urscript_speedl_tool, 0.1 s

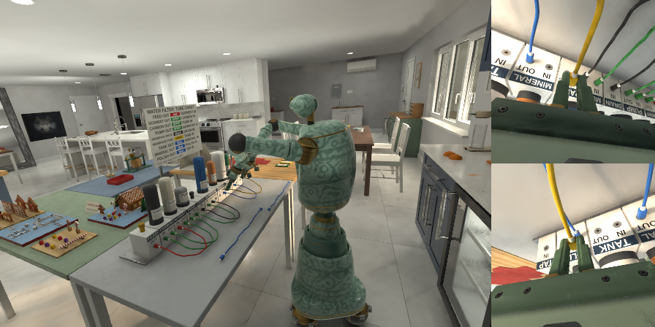R -61 519 1513, -39 87 31, -60 1 -80, 13. L -152 519 1318, -49 87 11, -22 0 -98, 13. Base. Camera 654, -2 27 96, 100 8 0

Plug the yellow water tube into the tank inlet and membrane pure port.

speedl(in_tool([0.003, 0.206, 0.081, -0.27, 0.01, -0.49]), a=5) # right
rq_move(255) # right
speedl(in_tool([-0.019, 0.013, 0.085, 0.29, -0.03, 0.48]), a=5) # left
rq_move(255) # left
set_base([0.000, 0.000, 0.00])
